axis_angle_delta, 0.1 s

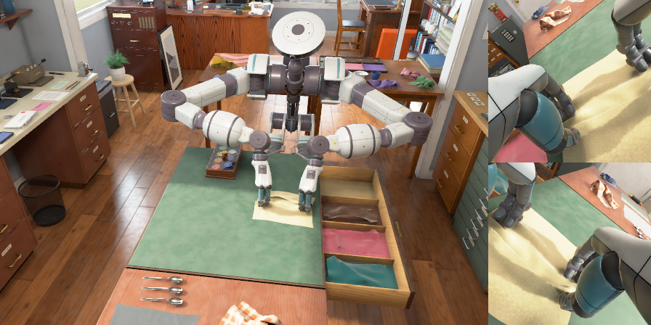R 702 -87 820, 0 0 -100, 99 12 0, 27, tips 22 34 153, 30 80 154, 6 82 154. L 712 84 820, 1 0 -100, -100 10 -1, 25, tips 22 -37 152, 30 -83 154, 6 -81 154. Base. Camera 1984 13 1849, -83 -12 -55, -14 99 0

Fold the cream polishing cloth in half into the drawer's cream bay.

right position: 0.3 0.0 -0.3; rotation: -0.45 0.87 0.20 0.1; gripper: 2.3; thumb: 0.1 0.6 -0.1; index: 0.0 -0.3 -0.1; middle: 0.0 -0.1 0.0
left position: 0.3 0.0 -0.3; rotation: 0.75 0.64 0.16 0.4; gripper: 2.7; thumb: 0.0 0.0 0.0; index: 0.0 0.1 0.0; middle: 0.0 0.0 -0.1
base: 0.0 0.0 0.0
